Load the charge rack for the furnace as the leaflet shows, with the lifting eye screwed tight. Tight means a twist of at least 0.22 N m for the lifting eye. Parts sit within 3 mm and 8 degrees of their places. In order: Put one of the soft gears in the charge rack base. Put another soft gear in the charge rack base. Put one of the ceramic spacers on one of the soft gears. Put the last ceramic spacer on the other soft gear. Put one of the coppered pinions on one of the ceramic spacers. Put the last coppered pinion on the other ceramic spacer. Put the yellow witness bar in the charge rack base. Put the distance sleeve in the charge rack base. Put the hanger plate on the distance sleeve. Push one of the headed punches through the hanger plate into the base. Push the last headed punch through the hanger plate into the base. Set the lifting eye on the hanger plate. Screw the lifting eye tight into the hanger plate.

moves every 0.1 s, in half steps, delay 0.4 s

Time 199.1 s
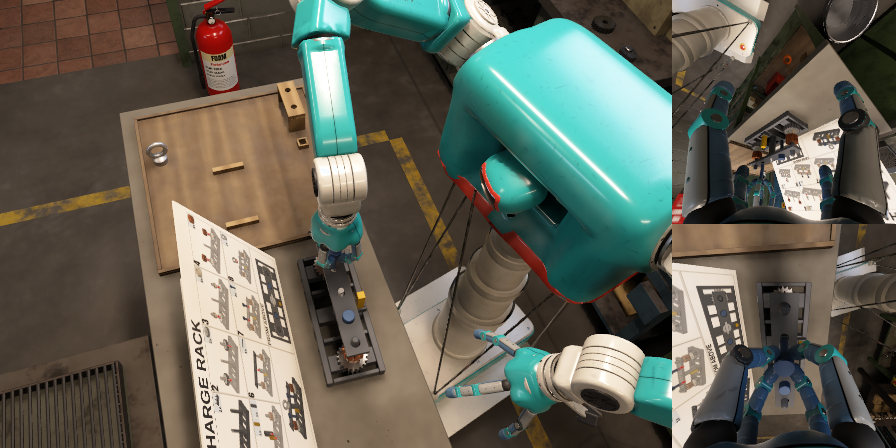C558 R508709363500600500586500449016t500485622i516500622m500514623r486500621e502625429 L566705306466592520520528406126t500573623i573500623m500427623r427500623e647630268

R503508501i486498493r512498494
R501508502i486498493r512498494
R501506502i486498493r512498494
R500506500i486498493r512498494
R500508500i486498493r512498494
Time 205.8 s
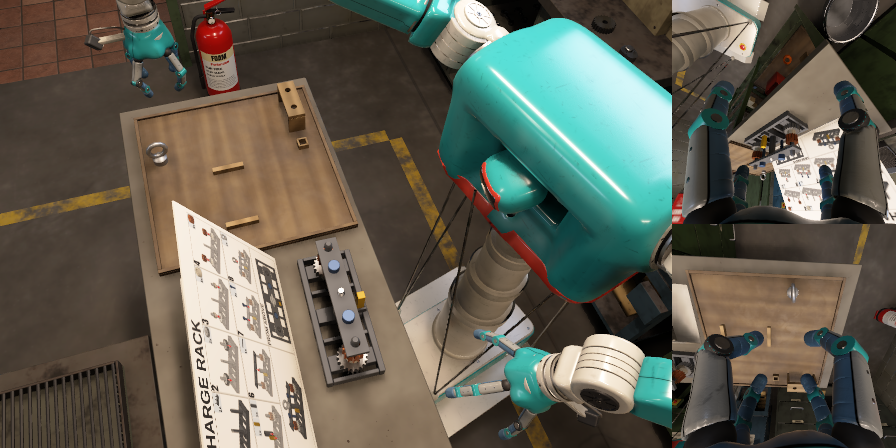C558 R424686443501600500541500591062t500462623i537500623m500537623r463500623e491641469 L566705306466592520520528406126t500573623i573500623m500427623r427500623e647630268

hold
hold
hold
R503498501
R503502501e501504502 Le503506501
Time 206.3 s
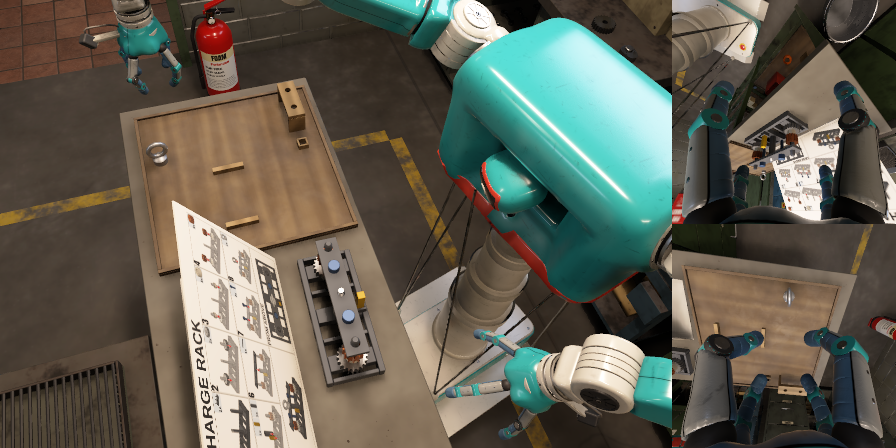C558 R421686445501600500536500593062t500462623i537500623m500537623r463500623e490642465 L566705306466592520520528406126t500573623i573500623m500427623r427500623e647630268

R501508502e500514500 Le505512501
R501514502e498522501 Le508518502
R503520501e498528504 Le509520504
R503524501e499532505 L501494502e511524503
R501526502e498536504 Le511528503
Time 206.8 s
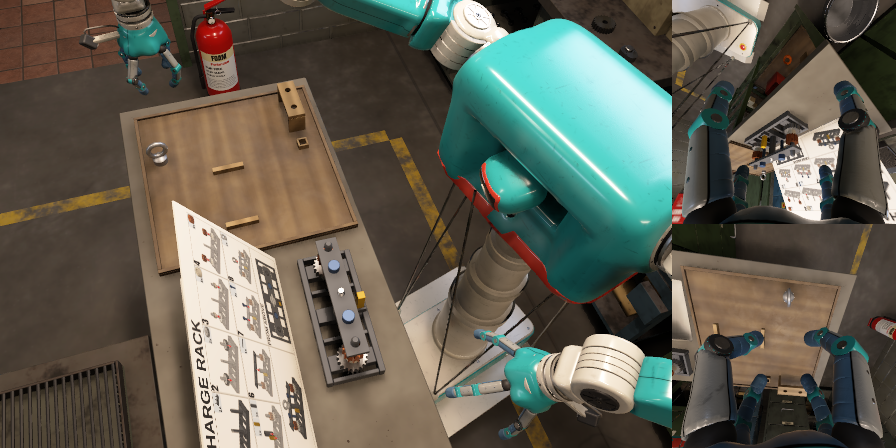C558 R421688445500600500536500593062t500462623i537500623m500537623r463500623e490644465 L566705306466592520519528406126t500573623i573500623m500427623r427500623e647631268

R501530502e498538504 Le511530503
R503536501e496542505 L502496499e511534503
R503538501e497546506 Le511536503
R501540502e496548505 Le508538502
R501540502e496548505 Le508540502
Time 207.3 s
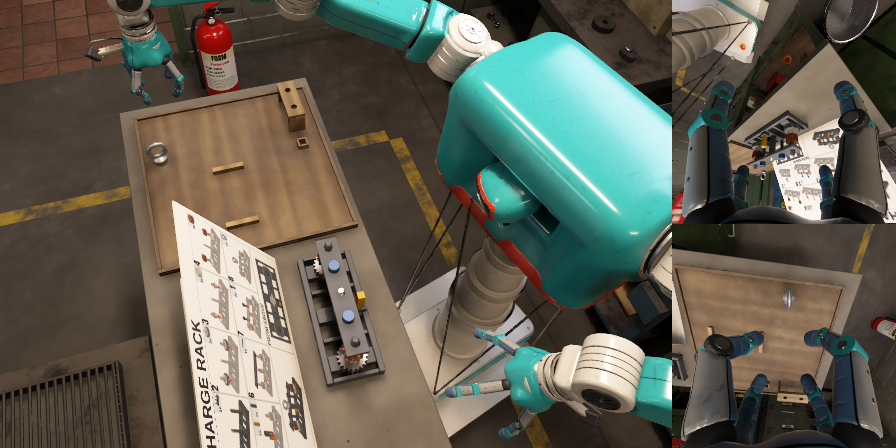C558 R421696445500600500536500593062t500462623i537500623m500537623r463500623e490653466 L566705306466592520520528406126t500573623i573500623m500427623r427500623e650638269

R500540500e497546506 Le505540501
R502540499e497546506 Le505538501
R503538501e497546506 Le504538502
R501536502e497546506 Le501538502
R501532502e496544505 L501496502e500534500
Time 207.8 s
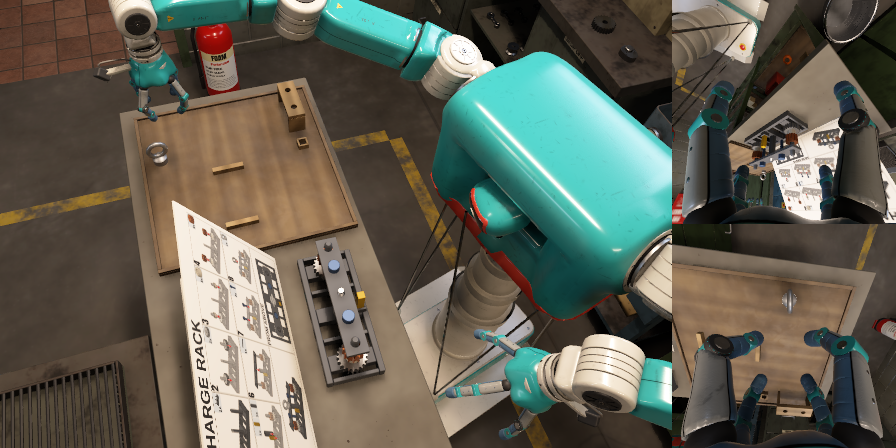C558 R421708445501600500536500593062t500462623i537500623m500537623r463500623e489665468 L566705306466592520520528406126t500573623i573500623m500427623r427500623e652648270

R503532501e497540506 Le500530500
R503530501e497536506 Le498528501
R501524502e498532504 L501498502e498526501
R501518502e498528504
R503512501
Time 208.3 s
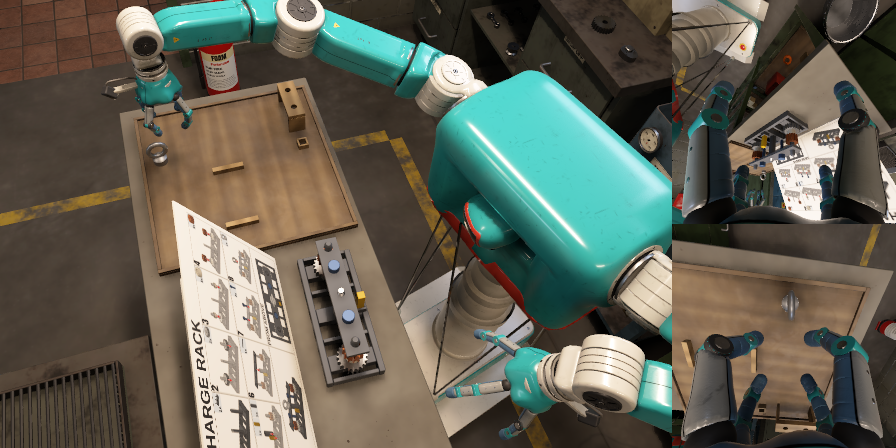C558 R421718445501600500536500593062t500462623i537500623m500537623r463500623e488677470 L566704306465592520519528406126t500573623i573500623m500427623r427500623e653658270

R503508501e498518504 L503498501e499510498
hold
hold
hold
hold
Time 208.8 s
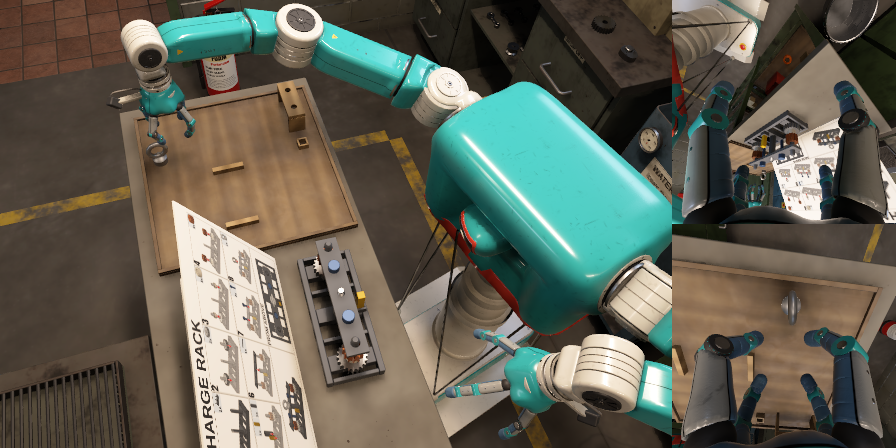C558 R421723445500600500536500593062t500462623i537500623m500537623r463500623e488683471 L566704306465592520519528406126t500573623i573500623m500427623r427500623e652662270

L500498500
L500498500
R500498500
R496500500499500503500
R490502499
R483504498500500504500
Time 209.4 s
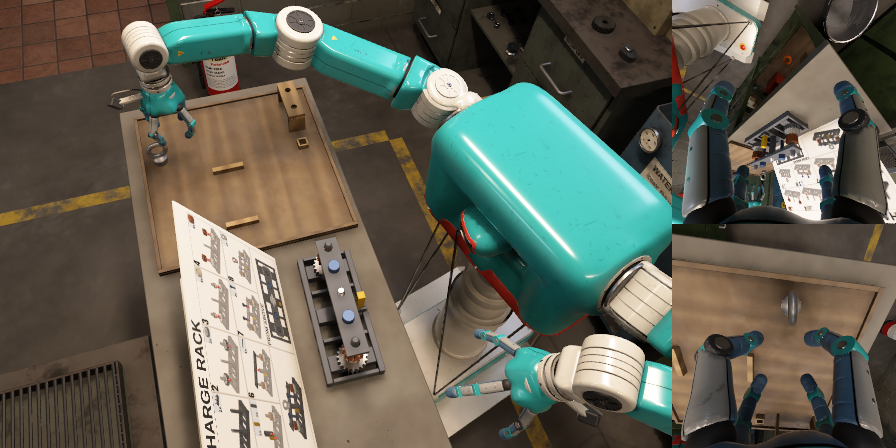C558 R421724445501600500536500593062t500462623i537500623m500537623r463500623e487684471 L566705306466592520520528406126t500573623i573500623m500427623r427500623e652663270

R476508495500500507500
R472508495501500509500
R472510495500500507500
R475516496499500505500
R481524499
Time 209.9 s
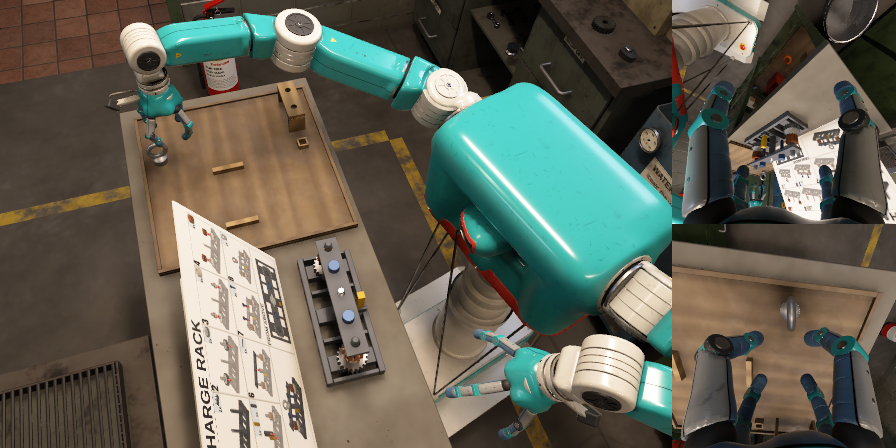C558 R419725445499600500536501593062t500462623i537500623m500537623r462500623e487685469 L566705306466592520520528406126t500573623i573500623m500427623r427500623e652663270

R487530501
R494532501502500499500t500501500
R497534499501500497500
R496536500501500497500i497500499m500497499r503500499
R496534500501500497500t500505499i491500498m500491498r509500498
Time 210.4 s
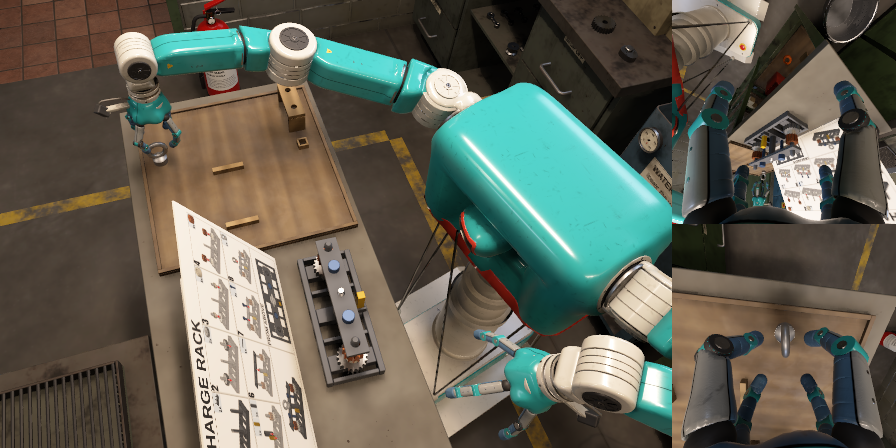C558 R412731444493600499536503593062t500462623i537500623m500537623r462500623e484689462 L566705306466592520520528406126t500573623i573500623m500427623r427500623e652663270

R497532499501500497500t500501500i497500500m500497500r502500500
R500524500t500506499i492500499m500492499r508500499
R501518502499500498500t500500501i503500501m500503501r498500501
R501512502
R502506499r496500501
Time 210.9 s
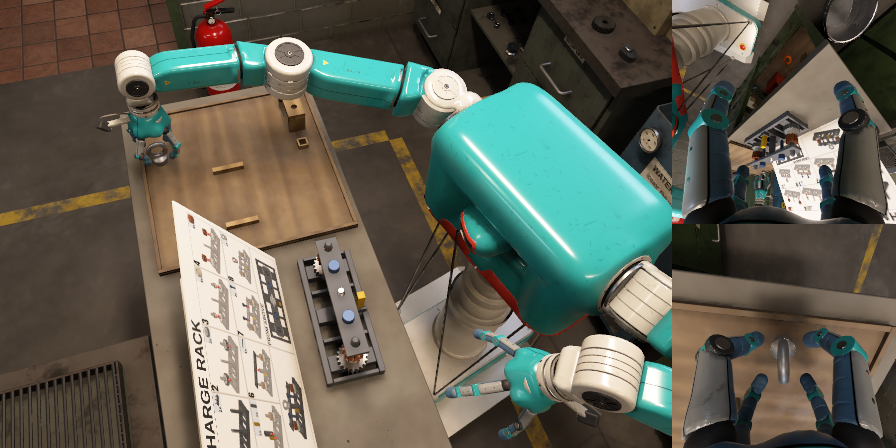C558 R410740444496600500536502593057t500464623i535500623m500534622r465500622e483693458 L566705306466592520520528406126t500573623i573500623m500427623r427500623e652663270

hold
hold
hold
R503500501501500497500t500503500i497500500m500497500r503500500
R504502500t500504499i494500499m500494499r506500499
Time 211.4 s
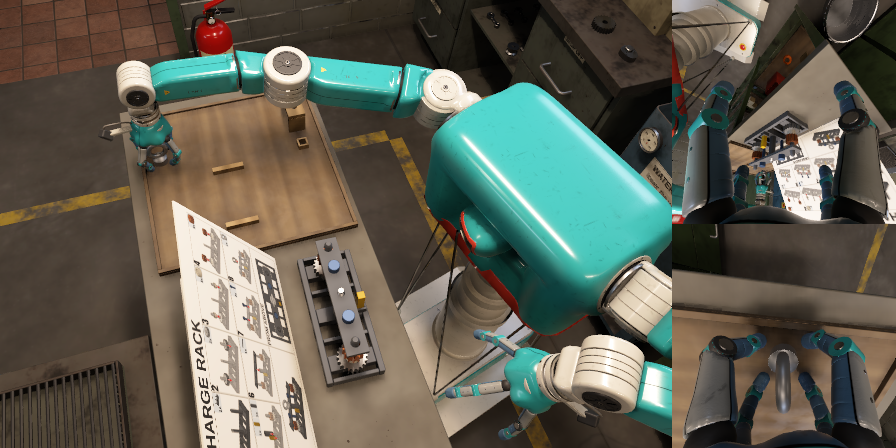C558 R410746444497600500536501593055t500466623i534500623m500534623r466500623e483696457 L566705306466592520520528406126t500573623i573500623m500427623r427500623e652663270

R506502499501500497500t500503500i497500500m500497500r503500500
Rt500504499i495500499m500495499r504500499
Rt500510497i486500496m500486496r513500496
Rt500502500i497500500m500497500r503500500
Rt500506499i492500498m500492498r509500498
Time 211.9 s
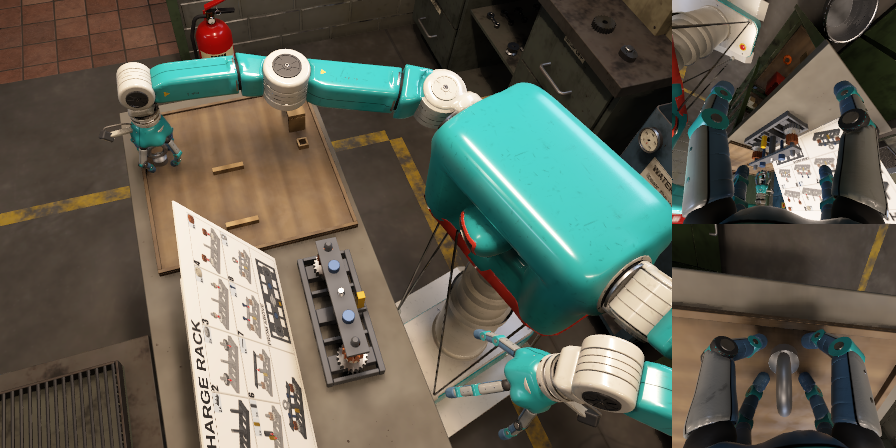C558 R411746443498600500536501593050t500468623i531500623m500531623r469500623e483697456 L566705306466592520520528406126t500573623i573500623m500427623r427500623e652663270

Rt500509497i487500495m500488495r513500495
Rt500511496i484500494m500485494r515500494
Rt500514494i480500490m500482491r518500491
Rt500507497i488500495m500491497r510500496
Rt500507497
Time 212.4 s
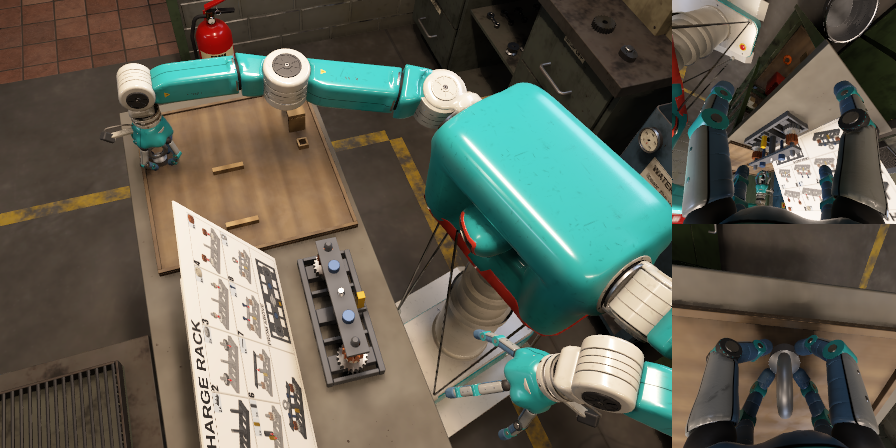C558 R411747444499600500536500593036t500474622i524500622m500524621r476500621e483697456 L566705306466592520520528406126t500573623i573500623m500427623r427500623e652663270

Rt500508497i488500495r510500496
Ri487500495m500490496r511500496
Ri486500494m500489495r512500495
Rt500509496r513500494
Rt500510496i485500493m500488495
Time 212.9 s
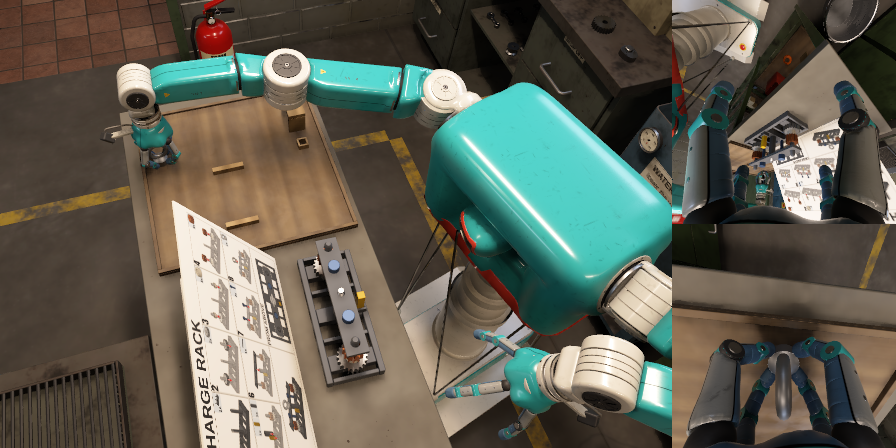C558 R411747444499600500536500593027t500478621i521500621m500519620r481500620e483697456 L566705306466592520520528406126t500573623i573500623m500427623r427500623e652663270

hold
Rt500510495i484500492m500487494r514500493
hold
Rt500511495i483500492m500486493r515500493
R501492502
R503488501i482499491r516499492
R507484500t500512495m500485493
R510480501t500512494i481499490m500485492
R513478502499498498500i481499490r517499491
R515478503
R514482501
R513486502
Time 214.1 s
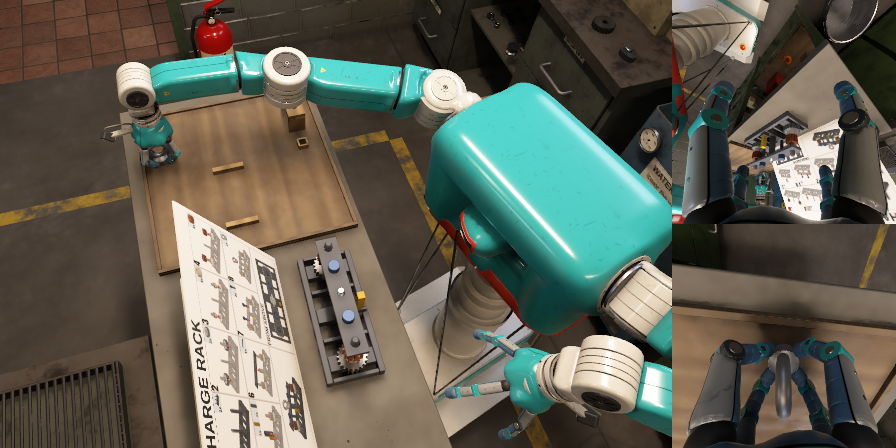C558 R411745444499600500536500593027t500478621i521500621m500518620r481500620e483696457 L566705306466592520520528406126t500573623i573500623m500427623r427500623e652663270

R509488499
hold
R504492502
hold
hold
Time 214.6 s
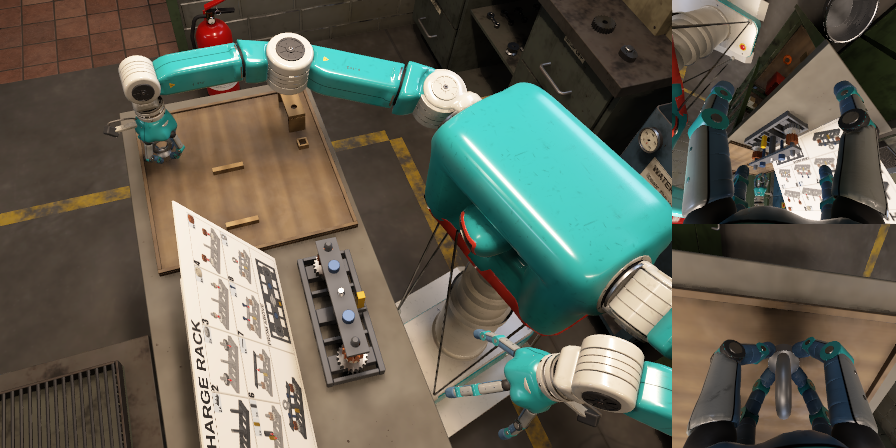C558 R414742444500600500535500594027t500478621i521500621m500518620r481500620e484693464 L566705306466592520520528406126t500573623i573500623m500427623r427500623e652663270

R502496499
Ri481499490m501485492r516499491
Ri481499490m501485492r516499491
R500496500i481499490m501485492r516499491
Ri481499490m501485492r516499492
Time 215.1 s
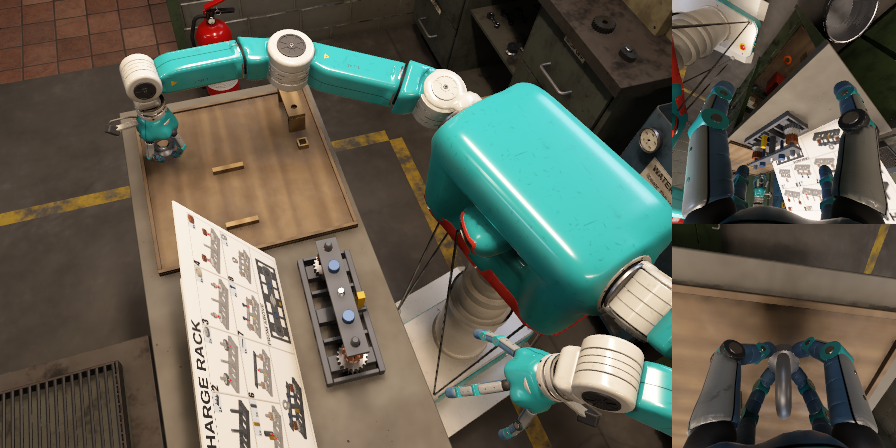C558 R415741444500600500535500594027t500478621i521500621m500518620r481500620e484693465 L566705306466592520520528406126t500573623i573500623m500427623r427500623e652663270

Ri481499490m501485492r516499492
R503494501i481499490m501485492r516499492
Ri481498490m501485492r516498492
R503494501i481498490m501485492r516498491
R508490498500496500500i481498490m501485492r516498491
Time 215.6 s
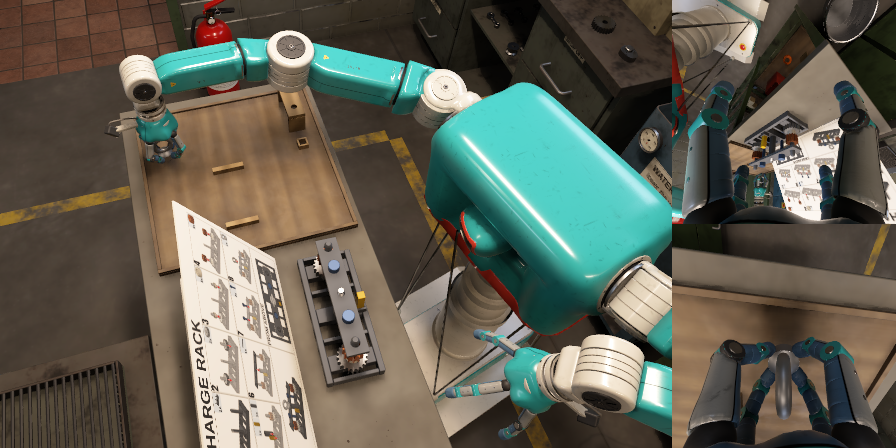C558 R415742444500600500535500594026t500478621i521500621m500518620r481500620e484693464 L566705306466592520520528406126t500573623i573500623m500427623r427500623e652663270

R516482495500490500500i481498490m501485492r516498492
R526474489500482500500i480498490m501485492r516498492
R536468486500476500500i480498490m501485492r516498492
R544464484500470500500i481498490m501485492r516498492
R549458481500464500500i481498490m501485493r516498492
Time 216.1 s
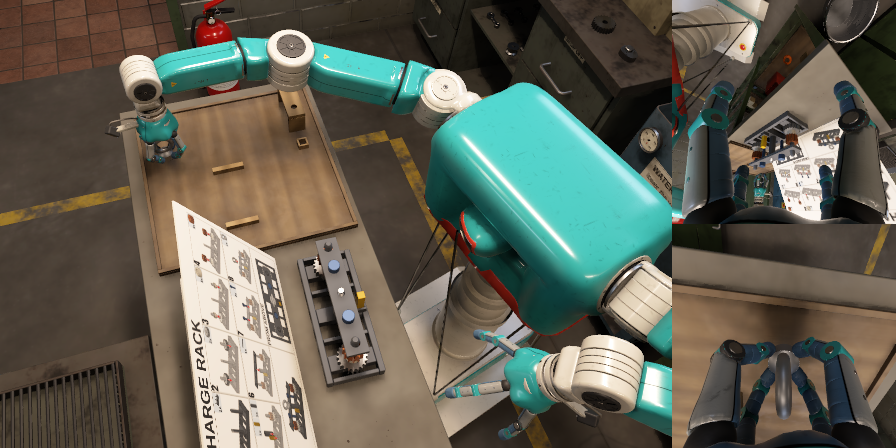C558 R416741443500600500533500594026t500478621i521500621m500518620r481500620e485692467 L566705306466592520520528406126t500573623i573500623m500427623r427500623e652663270

R550456478499462498500i481498490m501485493r516498492
R548456479499464498500i481498490m501485493r516498492
R549456481499464498500i481498490m501485492r516498492
R551456480500464500500i481498490m501485492r516498492
R551458480500464500500i481498490m501485492r516498492
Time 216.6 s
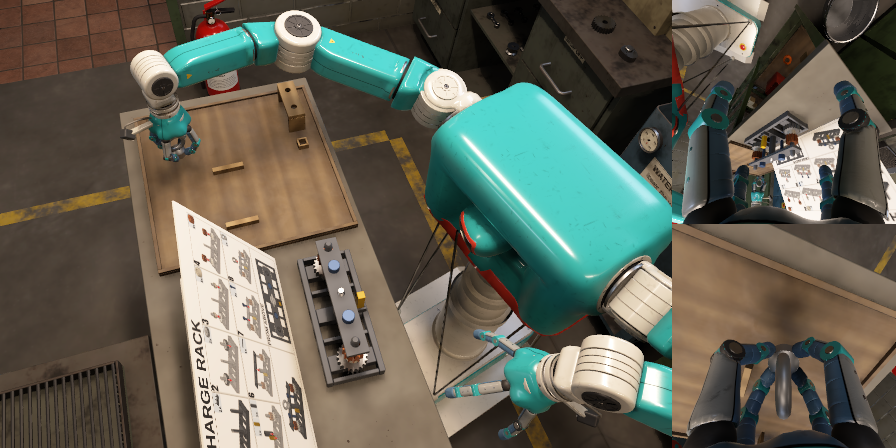C558 R426733439500600500507500600026t500478621i521500621m500518620r481500620e488687476 L566705306466592520520528406126t500573623i573500623m500427623r427500623e652663270

R552460482500464500500i481498490m501485492r516498492
R552460479499462498500i481498490m502485492r516498491
R555460475499462498500i481498490m502485493r516498492
R558468469500464500500i481498490m502485493r516498492
R562476467500464500500i481498490m502485493r516498492
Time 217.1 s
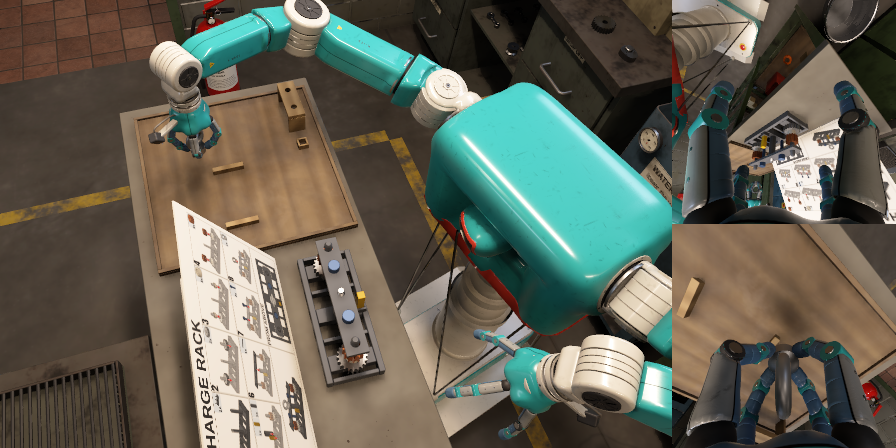C558 R439722433500600500474500596026t500478621i521500621m500518620r481500620e492683482 L566705306466592520520528406126t500573623i573500623m500427623r427500623e652663270

R565480465500464500500i481498490m502485492r516497492
R565480460499464498500i481497490m502485492r516497492
R564478458499464498500i481497490m502485492r516497492
R564474458500462500500i480497490m502485492r516497492
R564474458500462500500i480497490m502485492r516497492
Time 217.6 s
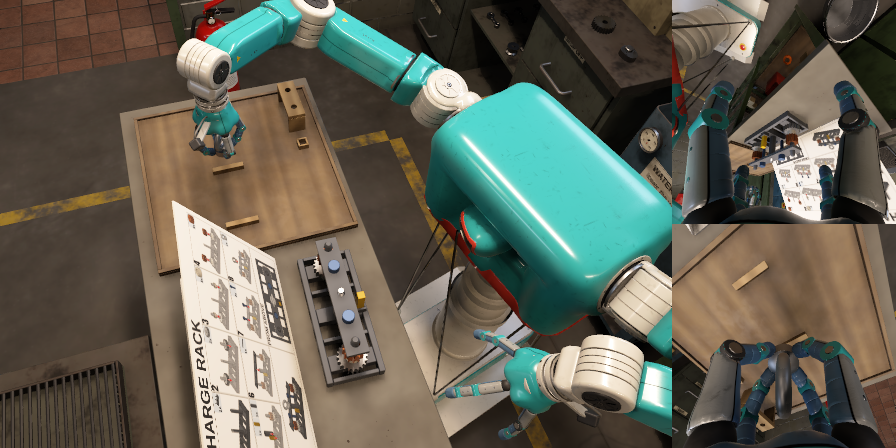C558 R454715425500600500442500582026t500478621i521500621m500518620r481500620e493680484 L566705306466592520520528406126t500573623i573500623m500427623r427500623e652663270

R564476458500464500500t500513494i481497490m502485492r516497492e496484477
R562478459499464498500i481497490m502485493r516497492
R560478460499464498500i481497490m502485493r516497492
R554482462500464500500i481497490m502485493r516497492
R546488460500462500500i481497490m502485492r516497492
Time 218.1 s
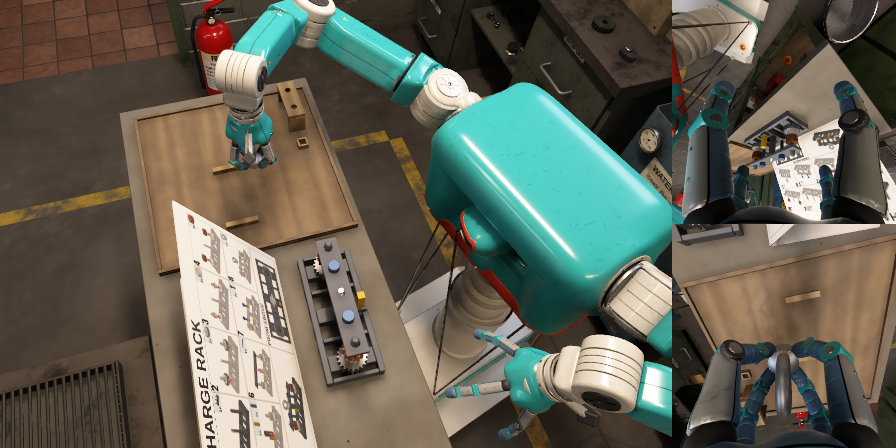C558 R471710414500600500418500557026t500478621i521500621m500518620r481500620e492677479 L566705306466592520520528406126t500573623i573500623m500427623r427500623e652663270

R538492457500462500500i480497490m502485492r516497492
R530492455500464500500i480497490m502485492r516497492
R525492455500464500500i480497490m502485492r516497492e498486460
R525492455499464498500i480497490m502485493r516497492e503478461
R527494454499464498500i480497490m502485493r516497492
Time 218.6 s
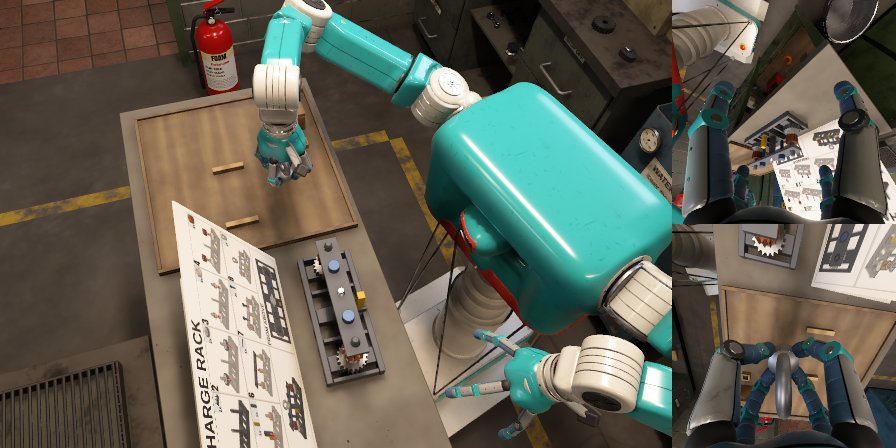C558 R484707404500600500404500529026t500478621i521500621m500518620r481500620e491676473 L566705306466592520520528406126t500573623i573500623m500427623r427500623e652663270

R526496453500464500500i480497490m502485493r516497492
R522500455498464501500i480497489m502485492r516497492
R522500457498464501500i480497489m502485492r516497492
R522498457500462500500i480497489m502485492r516497492
R522496455500462500500i480497489m502485492r516497492e502494452
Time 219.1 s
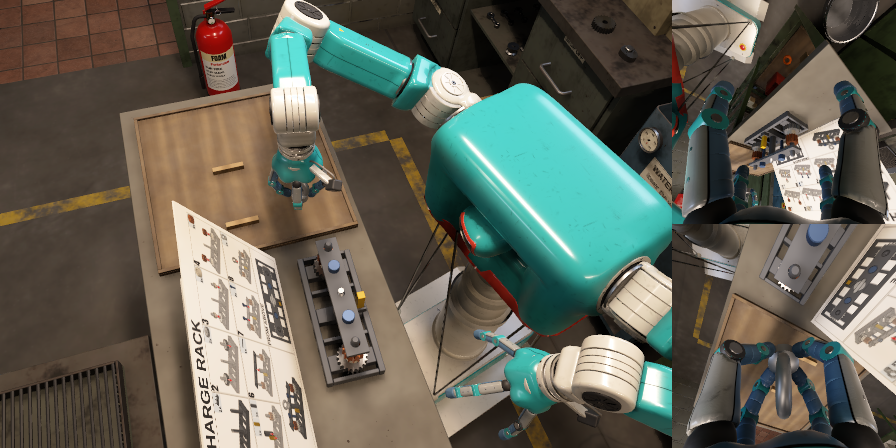C558 R492706392501600500400501496026t500478621i521500621m500518620r481500620e489673461 L567705306466592520520528406126t500573623i573500623m500427623r427500623e652663270

R523496452500464500500i480497490m502485493r516497492e508486454
R523496452500464500500i480497490m502486493r516497492e512482454
R525496451498464501500i480497489m502486492r516496492
R526494453498462501500i480497489m502486492r516496492
R525494455500462500500i480496489m502486492r516496492
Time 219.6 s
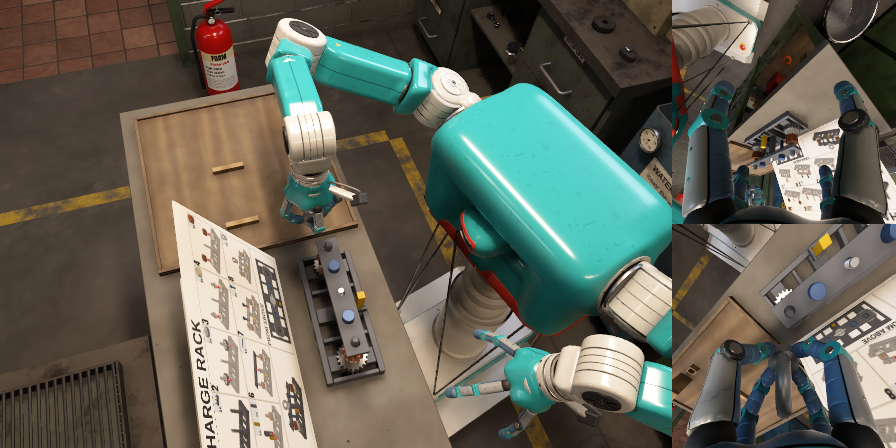C558 R497707379500600500408500462026t500478621i521500621m500518620r481500620e489673448 L566705306466592520520528406126t500573623i573500623m500427623r427500623e652663270

R524494458500464500500i480496489m502486493r516496492
R523492456500464500500i480496489m502486493r516496492
R525492455498464501500i480496489m502486493r516496492
R524496458498466501500i480496489m502486493r516496492e515496459
R521502465500468500500i480496489m502486493r516496492
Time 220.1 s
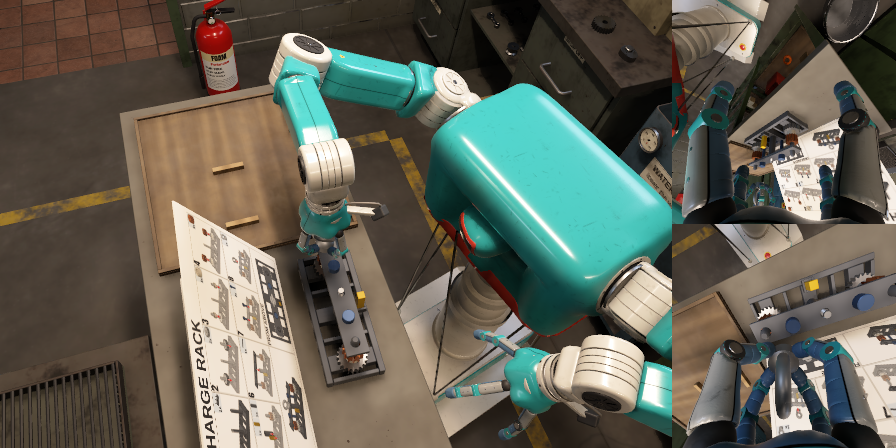C558 R504707365500600500428500430026t500478621i521500621m500518620r481500620e492672433 L566705306466592520520528406126t500573623i573500623m500427623r427500623e652663270

R516508472500472500500i480496489m502486493r516496492
R513514479500476500500i480496489m502486493r516496492
R511514487500480500500i480496489m502486493r515496492
R506514494498486501500i480496489m502486493r515496492
R503512501498490501500i480496489m502486493r515496492
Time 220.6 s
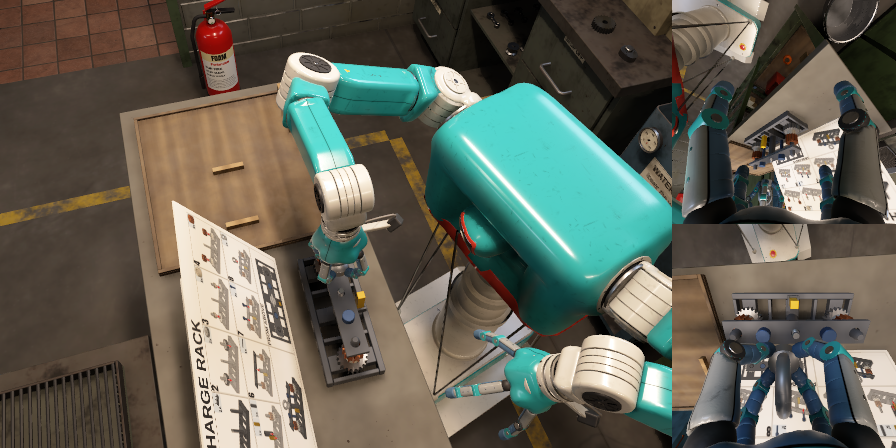C558 R509707354500600500454500411026t500478621i521500621m500518620r481500620e495672422 L567705306466592520520528406126t500573623i573500623m500427623r427500623e652663270

R501510502500492500500i480496489m502486493r515496492
R501506502i480496489m503486493r515496492
R501504502500498500500i480496489m503486493r515496492
Ri480496489m503487493r515496492
Ri480496489m503487493r515496492
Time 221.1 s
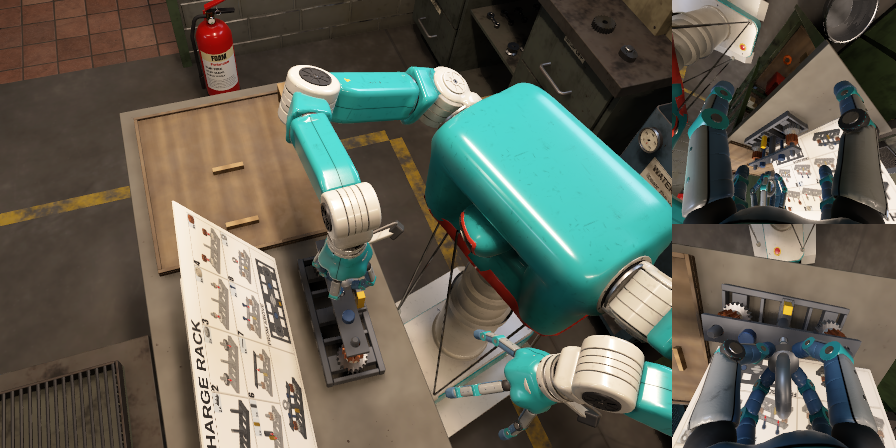C558 R511712352500600500467500406026t500478621i521500621m500518620r481500620e495675420 L566705306466592520520528406126t500573623i573500623m500427623r427500623e652663270

Ri480496489m503487493r515496492
Rt500514493i480496488m503487493r515496492
Ri480496488m503487493r515496492
Ri480496489m503487494r515496492
Ri480496489m503487493r515496492
Ri480496489m503487494r515496492
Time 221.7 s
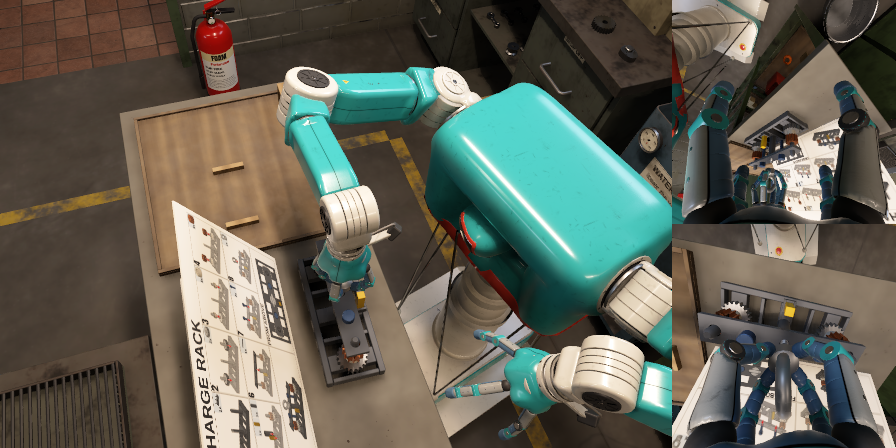C558 R511714352500600500469500405026t500479621i520500621m500518620r481500620e494676421 L566705306466592520520528406126t500573623i573500623m500427623r427500623e652663270

Ri480496489m503487493r515496492
Ri480496489m503487494r515496492
Ri480496489m503487494r515496492
Ri480496489m503487494r515496492
Ri480496489m503487493r515496492
R501496502i480496489m503487493r515496492
R500500500i480496489m503487494r515496492
R500504500i480496489m503487494r515496492
R500506500i480496489m503487494r515496492
R501506502i480496489m503487494r515496492
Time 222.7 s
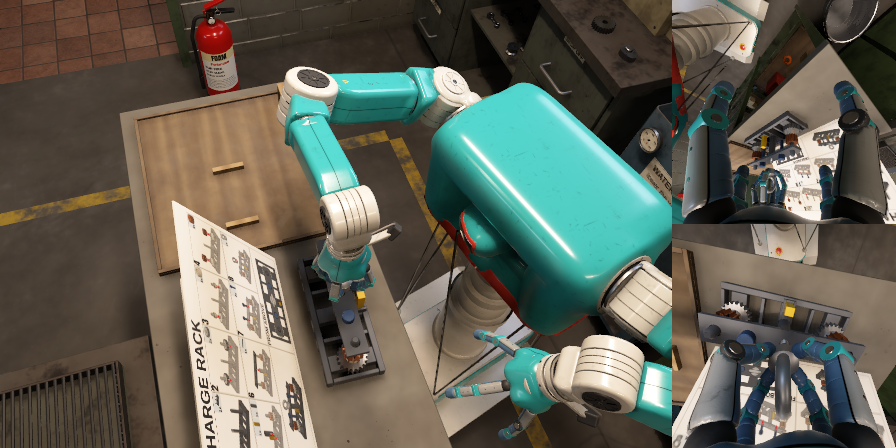C558 R511714352500600500469500405026t500479621i520500621m500518620r481500620e494676421 L566705306466592520520528406126t500573623i573500623m500427623r427500623e652663270

R503506501i480496489m503487494r515495492
R503504501i480496489m503487494r515495492
R503502501i480496489m503487494r515495492
R503500501i480496489m503487494r515495492
R503500501i480496489m503487494r515495492
